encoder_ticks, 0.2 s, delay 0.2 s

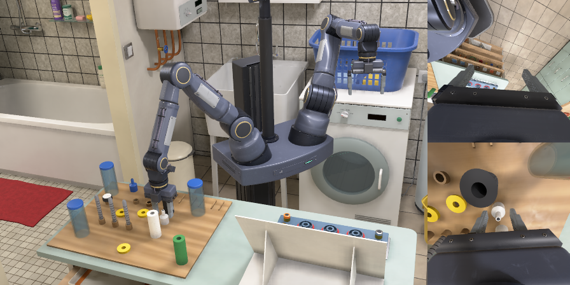R joints 94 22 21 108 -23 35 -9, 142 -577 52, 0 0 -100, 76 65 0, 49. L joints -32 -31 -16 116 -24 88 -19, 247 280 353, 17 -11 -98, 56 83 0, 110. Torso joints 588. Base. Camera 1595 -1024 1125, -80 37 -47, 46 89 -8
3121,2294,2293,3272,1791,2443,1944,49,1686,1697,1867,3370,1778,3054,1835,110,588,0,0,2048

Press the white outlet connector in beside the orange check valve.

3103,2332,2269,3271,1764,2405,1966,49,1686,1697,1867,3370,1778,3054,1835,110,588,0,0,2048
